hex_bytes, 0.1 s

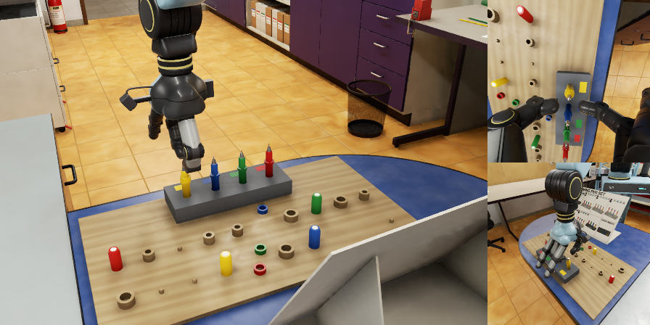R -127 443 798, 0 100 -3, -39 3 92, 30, tips 0 -28 158, 30 125 157, 0 26 160, -30 124 157. Camera 566, -2 49 87, 100 3 0

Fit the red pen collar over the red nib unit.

7DA7657A07F37F67C7CC3800800800800800800800800800800800800
